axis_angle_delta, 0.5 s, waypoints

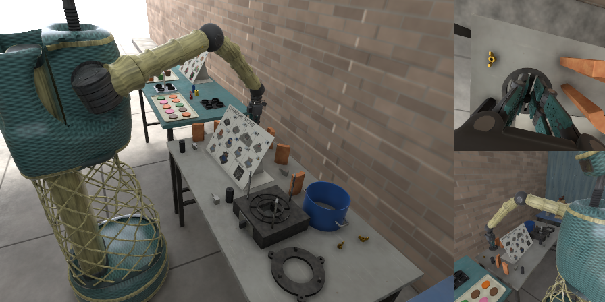R 907 25 104, 1 0 -100, -13 -99 0, 13. Base. Camera 14 -1231 892, 41 73 -54, 88 -47 3

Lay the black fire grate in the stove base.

position: -5.1 -10.4 16.3; rotation: 0.00 0.06 -1.00 13.8; gripper: 0.0
base: 0.0 0.0 0.0
